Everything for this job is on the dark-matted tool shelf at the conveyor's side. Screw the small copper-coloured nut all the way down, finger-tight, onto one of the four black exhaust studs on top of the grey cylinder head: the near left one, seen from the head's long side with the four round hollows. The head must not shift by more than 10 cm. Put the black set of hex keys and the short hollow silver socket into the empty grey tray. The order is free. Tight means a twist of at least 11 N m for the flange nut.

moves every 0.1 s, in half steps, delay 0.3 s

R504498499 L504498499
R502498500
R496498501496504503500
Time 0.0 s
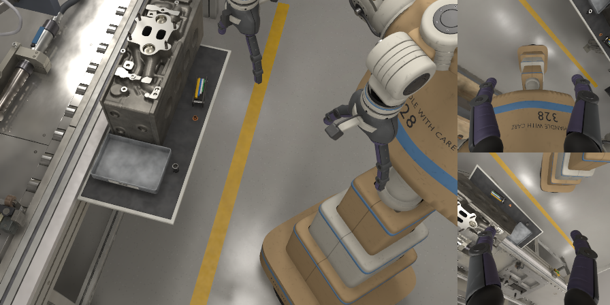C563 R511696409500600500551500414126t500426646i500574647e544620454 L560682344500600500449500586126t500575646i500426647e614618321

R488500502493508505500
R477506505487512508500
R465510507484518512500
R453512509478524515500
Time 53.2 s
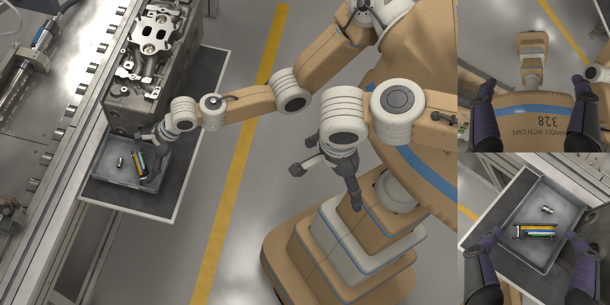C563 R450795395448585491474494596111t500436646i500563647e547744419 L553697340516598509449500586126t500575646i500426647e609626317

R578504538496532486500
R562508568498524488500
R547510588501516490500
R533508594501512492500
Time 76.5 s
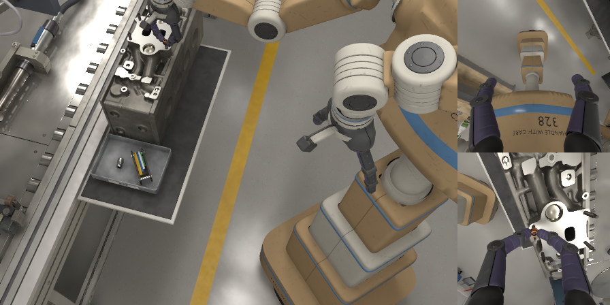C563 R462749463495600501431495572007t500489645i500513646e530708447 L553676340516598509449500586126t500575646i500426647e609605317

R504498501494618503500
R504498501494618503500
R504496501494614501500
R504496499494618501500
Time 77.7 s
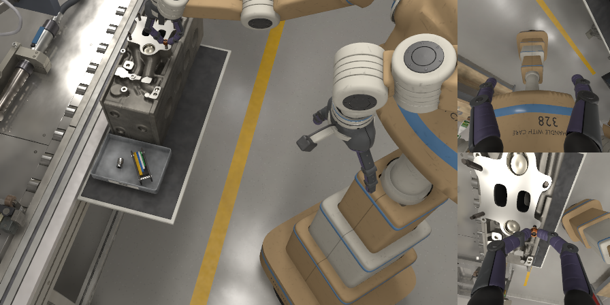C563 R463750464494600501595506471007t500488645i500512646e523699448 L553676340516598509449500586126t500575646i500426647e609604317

hold
hold
hold
Rt500505498i500493497
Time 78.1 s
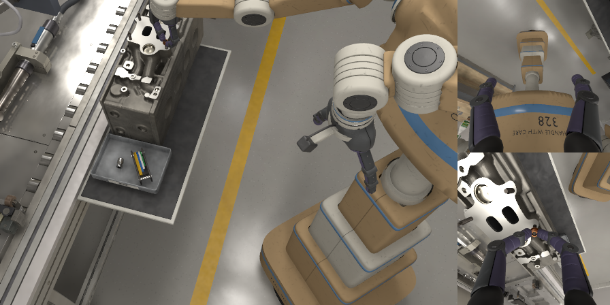C563 R463750463494600501567505426007t500489645i500513646e520694445 L553676340516598509449500586126t500575646i500426647e609604317

Rt500499500i500499500
R506496497t500498500i500502500
R506496497500500500500t500496500i500504500
Rt500491500i500507500
Ri500508500
Ri500505501
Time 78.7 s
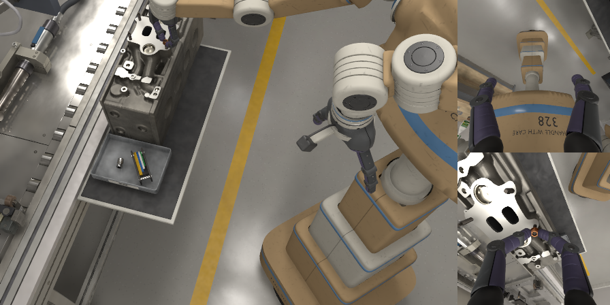C563 R463750463494600501568505426011t500487645i500514646e520694444 L553676340516598509449500586126t500575646i500426647e609604317

R508494499i500502501
R508494499502474500500
R506496499504426499500
R506496499506394499500
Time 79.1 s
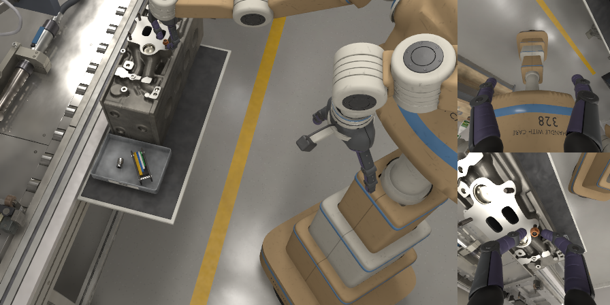C563 R463750463495600501567504426026t500479646i500522646e520694444 L553676340516598509449500586126t500575646i500426647e609604317

R506494499506384499500
R506494499506384499500
R506496499506382499500
R506496497506384499500
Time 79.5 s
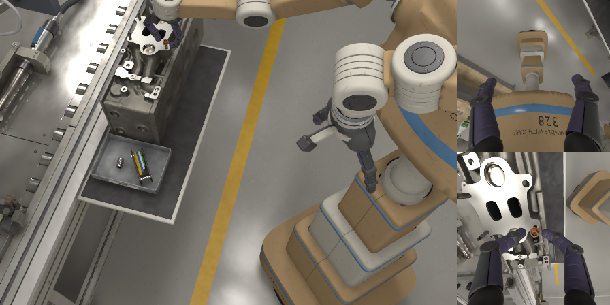C563 R463750464495600501597505475027t500479646i500522647e523699447 L553676340516598509449500586126t500575646i500426647e609604317

R506496499506386499500
R506496499506382499500
R506496499504382499500
R504496499504382499500
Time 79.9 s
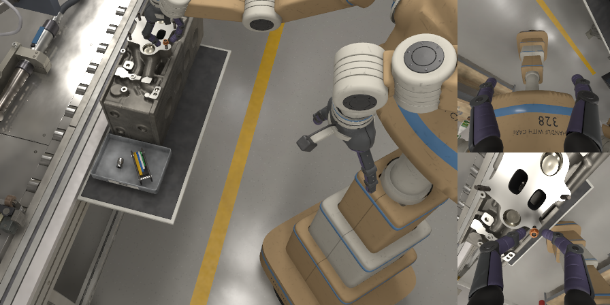C563 R462750464496600502581503558027t500479646i500522647e527704448 L553676340516598509449500586126t500575646i500426647e609604317

R504496499506384499500
R504498497506384499500
R504496499504384499500
R506496499504386499500
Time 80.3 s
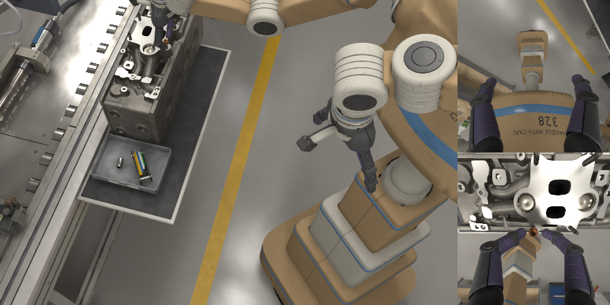C563 R462750464496600501517499598027t500479646i500522647e529706448 L553676340516598509449500586126t500575646i500426647e609604317

R506496499506386499500
R504496499506382499500
R504496499506382499500
R504496497506384499500
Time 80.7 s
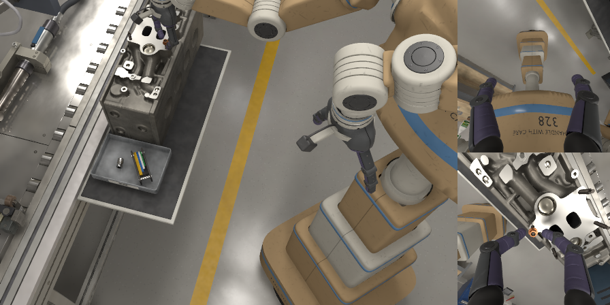C563 R462750463495600501428495569027t500479646i500522647e530709447 L553676340516598509449500586126t500575646i500426647e609604317

R504496497506384499500
R506496499506382497500
R506496499506382497500
R504494499506384499500
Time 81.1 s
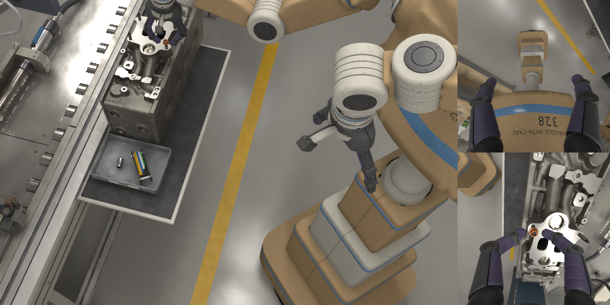C563 R462750463494600502401495489027t500479646i500522647e530708446 L553676340516598509449500586126t500575646i500426647e609604317

R502494500506382499500
R504496499506384499500e482472513
R504496499506386499500
R504496499506384499500
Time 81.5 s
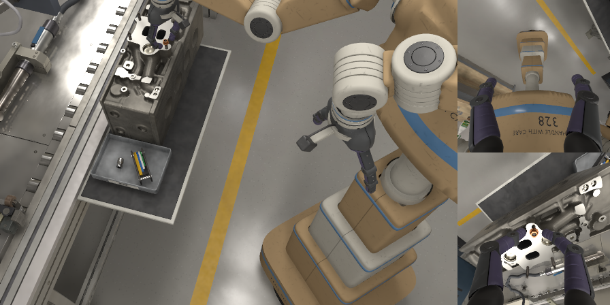C563 R463750463494600501446498416027t500479646i500522647e527706446 L553676340516598509449500586126t500575646i500426647e609604317

R504496499506382499500
R506494497506410499500
R506494497502456500500
R506494497500490500500
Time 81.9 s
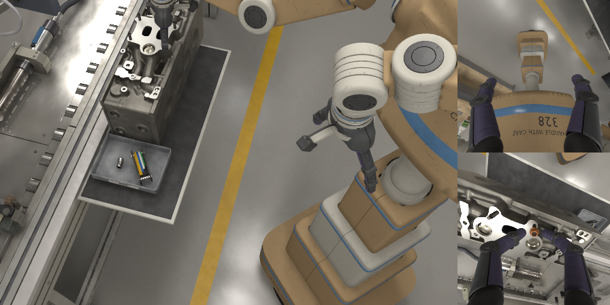C563 R463750463494600501530503405027t500479646i500522647e524700448 L553676340516598509449500586126t500575646i500426647e609604317

hold
hold
Rt500504501i500495500
hold
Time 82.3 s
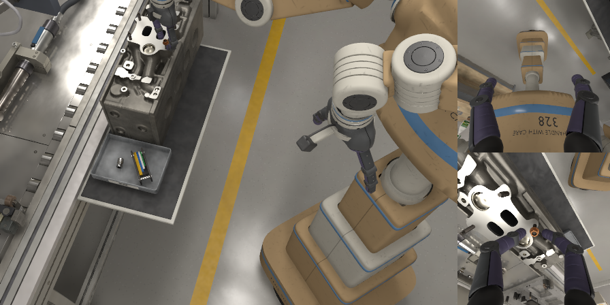C563 R463750463494600501557504418027t500479646i500522647e524699449 L553676340516598509449500586126t500575646i500426647e609604317

Rt500504501i500494500
Rt500506500i500494500
Rt500506500i500494500
Rt500506500i500499500
Rt500501499i500498499
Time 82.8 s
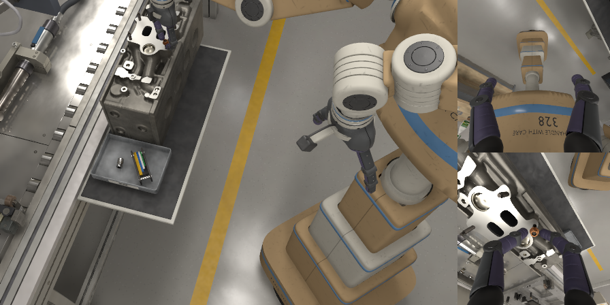C563 R463750463494600501557504418017t500483647i500516647e524699449 L553676340516598509449500586126t500575646i500426647e609604317

Rt500505498i500491497
R506496499t500509496i500485494
Rt500511495i500481492
R506496499498526500500
R506496499496572501500t500510495
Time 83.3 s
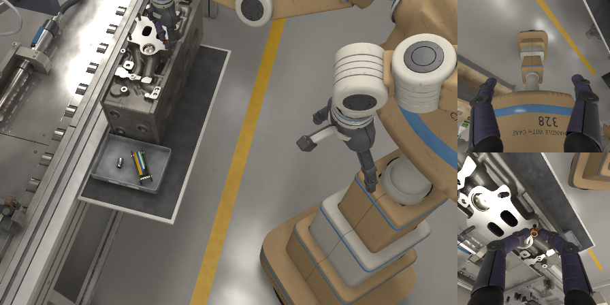C563 R463750463494600501557504418010t500488646i500514647e524699449 L553676340516598509449500586126t500575646i500426647e609604317

R506496499496604501500
R506496499494616503500i500484494
R508496499494618503500
R508498497494618503500
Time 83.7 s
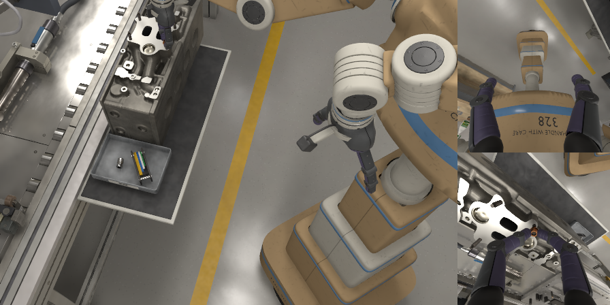C563 R463750463495600501514502401008t500488646i500512646e525701447 L553676340516598509449500586126t500575646i500426647e609604317

R506498497494616501500
R506498497494618501500
R506498497494614501500
R506498497494616503500
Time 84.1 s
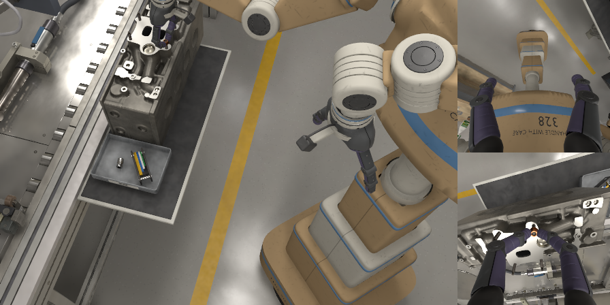C563 R463750463495600501432497426007t500488645i500512646e528706445 L553676340516598509449500586126t500575646i500426647e609604317

R506498497494616503500
R506496497494616501500
R504496497494614501500
R504498499494618501500
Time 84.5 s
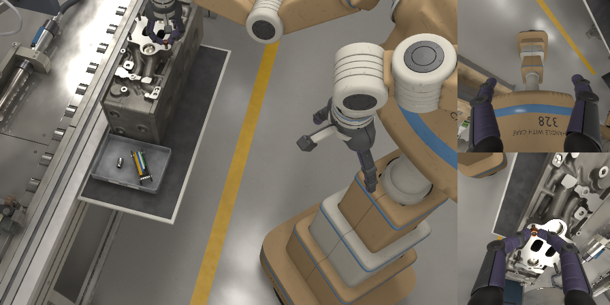C563 R462750463494600501400494505007t500489645i500512647e530709446 L553676340516598509449500586126t500575646i500426647e609604317

R504496499494618501500
R504496499494616501500
R504498499494614503500
R504496499494616503500
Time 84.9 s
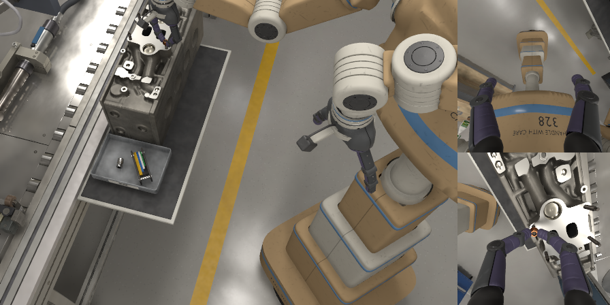C563 R462750463495600501440496580007t500489645i500512647e530708447 L553676340516598509449500586126t500575646i500426647e609604317

R504496499494616501500
R504498499494618501500
R504498499494618501500
R504496499494616501500
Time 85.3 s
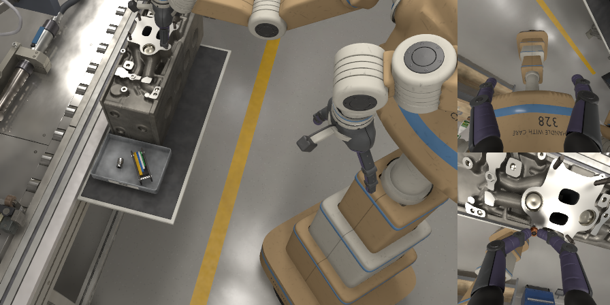C563 R462750463495600501522500598007t500488645i500512647e529707448 L553676340516598509449500586126t500575646i500426647e609604317

R504496499494618501500
R504496499494616501500
R506496499494618501500
R504496499494618501500
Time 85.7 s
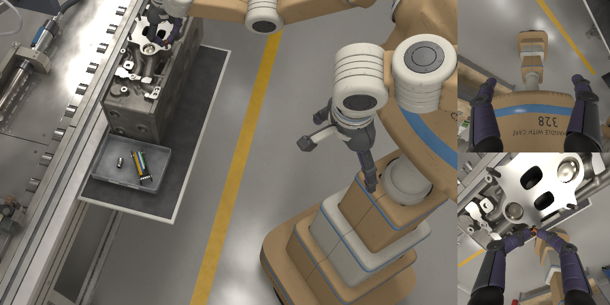C563 R463750464495600501583504555007t500488646i500511646e527704449 L553676340516598509449500586126t500575646i500426647e609604317

R504496499494614503500e479474483
R506496499494618503500
R506498499496592501500
R506498499498542498500
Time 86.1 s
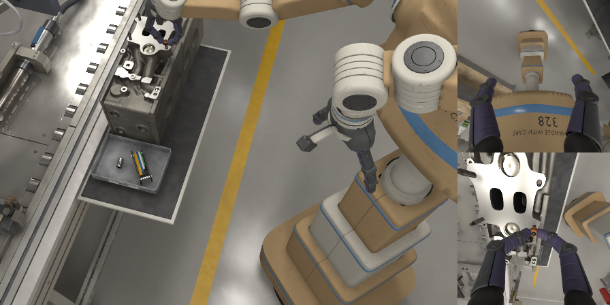C563 R463750463495600501595505470007t500488646i500511646e523699447 L553676340516598509449500586126t500575646i500426647e609604317

R506496499
hold
hold
Rt500506498i500493497
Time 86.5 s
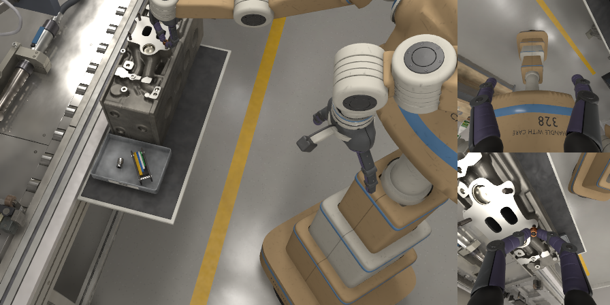C563 R463750463495600501567504426007t500488646i500511646e520694444 L553676340516598509449500586126t500575646i500426647e609604317

Rt500499500i500499500
Rt500498500i500502500
Rt500496500i500504500
Rt500492500i500508500
Rt500492500i500509500
Rt500495500i500507500
Ri500503500
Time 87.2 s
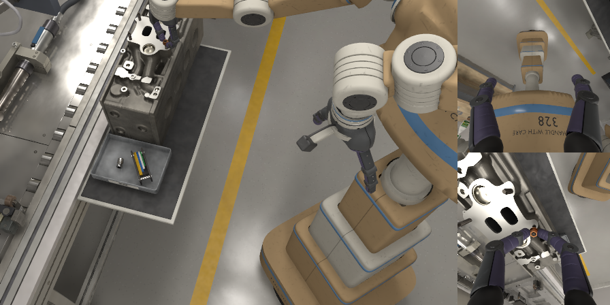C563 R463750463495600501567504426014t500485646i500515646e520694444 L553676340516598509449500586126t500575646i500426647e609604317

R508494497502474500500
R506494499504428499500i500499500
R506496499506396499500
R506496499506386499500
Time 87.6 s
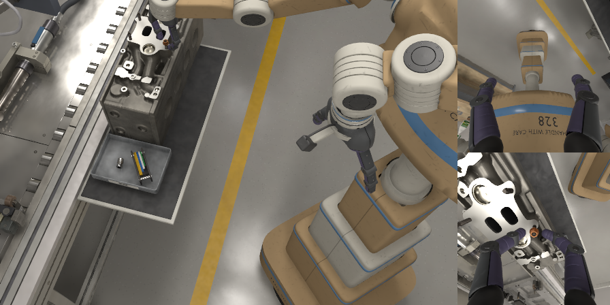C563 R463750463495600501570504428028t500478646i500522646e520695445 L553676340516598509449500586126t500575646i500426647e609604317

R506496499506384499500
R506496499506384499500
R506496497506382499500
R506496499504384499500
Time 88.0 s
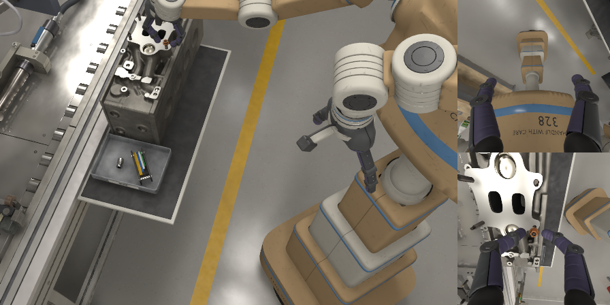C563 R463750463495600501599505486027t500478646i500521646e523699447 L553676340516598509449500586126t500575646i500426647e609604317

R506496499504382499500
R504496499504384501500
R504496499506382501500
R504496499506384499500
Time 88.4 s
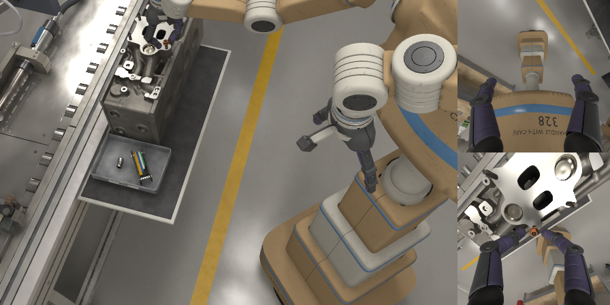C563 R463750464496600501567502575027t500478646i500521646e528705448 L553676340516598509449500586126t500575646i500426647e609604317

R504496499506384499500
R504496499506384499500
R504496499506384499500
R504496497506384499500
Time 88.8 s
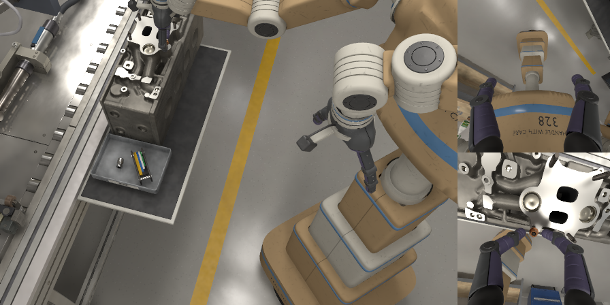C563 R462750463495600502496498600027t500478646i500521646e529707448 L553676340516598509449500586126t500575646i500426647e609604317

R504496497506384499500
R504496499506384499500
R504496499506384497500
R504496499506382497500
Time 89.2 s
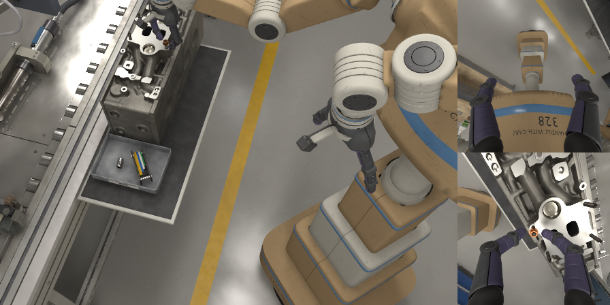C563 R462750463495600502420495560027t500478646i500521646e530709447 L553676340516598509449500586126t500575646i500426647e609604317

R506496499506382499500
R506496499506384499500
R504494499506384499500
R504494499506382499500e481474509
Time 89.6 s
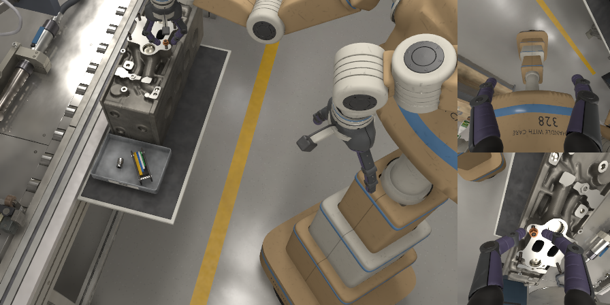C563 R462750462495600502403495477027t500478646i500521646e529708446 L553676340516598509449500586126t500575646i500426647e609604317

R504496499508384499500
R504496497508382497500
R506496499506382497500
R506494499506386499500
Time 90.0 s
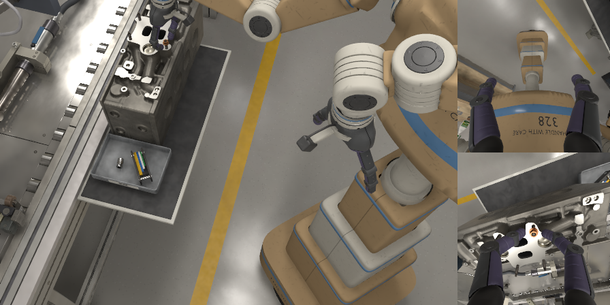C563 R463750463494600501464499407027t500478646i500521646e527704446 L553676340516598509449500586126t500575646i500426647e609604317

R506494497504412499500
R506494499502458500500
hold
R506494499500500500500
